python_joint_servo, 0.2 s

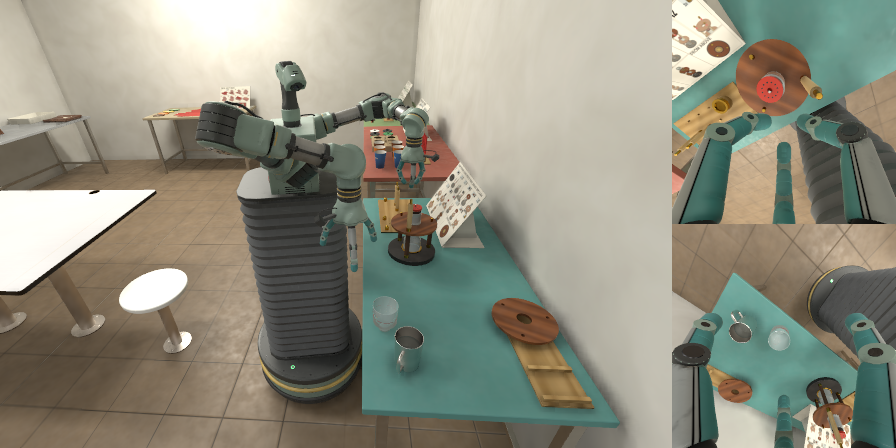R joints 38 133 -48 138 -89 78 80, 172 -472 375, 0 0 -100, 0 100 0, 142, tips 0 -82 147, 71 41 147, -71 41 147. L joints 103 12 -95 94 -110 104 -52, 470 -13 351, 0 0 -100, -17 -98 0, 35, tips 0 26 147, 22 -12 147, -22 -13 146. Torso joints 414. Base. Camera 97 -1179 867, 5 86 -50, 100 -8 -4
right.servo_j([0.672, 2.327, -0.834, 2.407, -1.561, 1.367, 1.405])
right.gripper.move(0.142)
right.move_thumb(0.000, -0.082, 0.147)
right.move_index(0.071, 0.041, 0.147)
right.move_middle(-0.071, 0.041, 0.147)
left.servo_j([1.803, 0.204, -1.663, 1.639, -1.925, 1.821, -0.899])
left.gripper.move(0.035)
left.move_thumb(0.000, 0.026, 0.147)
left.move_index(0.022, -0.012, 0.147)
left.move_middle(-0.022, -0.013, 0.146)
torso.move(0.414)
base.move(0.000, 0.000, 0.000)

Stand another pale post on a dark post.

right.servo_j([0.672, 2.327, -0.836, 2.405, -1.561, 1.367, 1.403])
left.servo_j([1.808, 0.363, -1.700, 1.713, -1.926, 1.806, -0.983])
left.move_thumb(0.000, 0.025, 0.147)
